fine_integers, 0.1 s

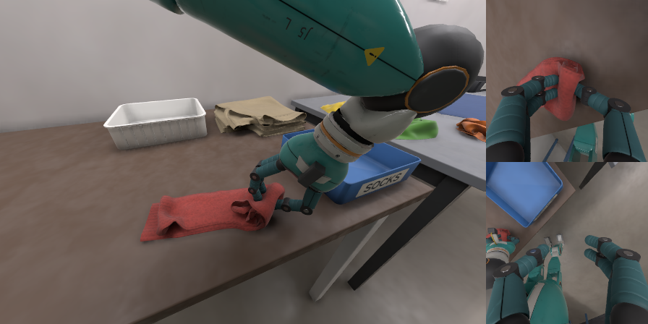R 415 -316 281, 0 1 -100, -20 -98 -1, 55, tips 0 -37 145, 12 35 147, -12 35 147. L 407 -9 28, 15 44 -89, -28 -84 -46, 18, tips 0 15 140, 12 -20 143, -12 -20 143. Base. Head 8 35. Camera 195 12 257, 81 11 -57, 14 -99 0
41507,-31599,28065,-31187,3115,7,5480,0,-3686,14547,1151,3511,14698,-1152,3497,14710,40737,-881,2801,-26333,4319,-1074,1808,0,1528,14015,1151,-1993,14335,-1152,-1986,14340,0,0,0,1389,6112

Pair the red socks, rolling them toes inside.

41494,-31587,28096,-31187,3115,6,5496,0,-3678,14554,1152,3521,14704,-1151,3478,14717,40807,-661,2705,-26250,4319,-1037,0,0,428,13815,1151,-970,14091,-1152,-786,14140,0,-6,0,1387,6106
